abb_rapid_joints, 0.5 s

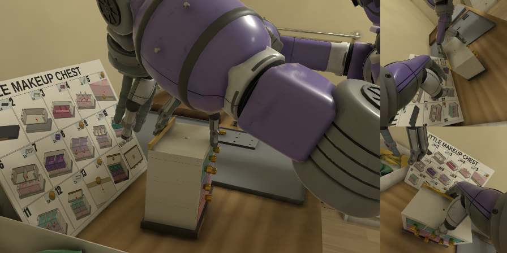R joints 123 7 -83 109 54 -94 100, 466 137 169, 1 16 -99, 100 4 2, 96, tips 8 -4 123, 22 109 122, 3 107 127, -12 108 121. L joints 117 70 -63 94 114 -81 -58, 516 297 229, 20 4 -98, -17 99 0, 24, tips 15 -27 124, 21 -66 126, 4 -66 126, -13 -66 121. Torso joints 334. Base. Camera 280 816 426, 25 -92 -32, -95 -29 9
T_ROB_R: MoveAbsJ [123.3,6.5,-83.2,109.3,53.5,-94.2,100.3], vmax, fine, tool0;
T_ROB_R: g_MoveTo 96.0;
T_ROB_R: Set_thumb [8.0,-4.0,123.4];
T_ROB_R: Set_index [21.8,109.4,122.5];
T_ROB_R: Set_middle [3.0,106.8,126.8];
T_ROB_R: Set_ring [-12.0,107.5,121.3];
T_ROB_L: MoveAbsJ [117.2,69.5,-63.4,93.8,113.8,-81.5,-57.5], vmax, fine, tool0;
T_ROB_L: g_MoveTo 23.8;
T_ROB_L: Set_thumb [14.5,-27.3,124.2];
T_ROB_L: Set_index [21.2,-66.3,125.6];
T_ROB_L: Set_middle [3.9,-66.0,125.6];
T_ROB_L: Set_ring [-13.0,-66.4,121.5];
Set_torso [333.7];
Set_base [0.0,0.0,0.0];

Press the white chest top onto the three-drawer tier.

T_ROB_R: MoveAbsJ [123.2,6.5,-83.4,109.3,53.3,-94.3,100.4], vmax, fine, tool0;
T_ROB_R: Set_thumb [8.3,-6.8,123.3];
T_ROB_R: Set_index [22.0,111.6,121.4];
T_ROB_R: Set_middle [3.2,109.7,125.7];
T_ROB_R: Set_ring [-11.7,110.3,119.9];
T_ROB_L: Set_thumb [14.6,-27.4,124.2];
T_ROB_L: Set_middle [3.8,-65.9,125.6];
T_ROB_L: Set_ring [-13.0,-66.5,121.4];
Set_base [-0.1,0.0,0.0];
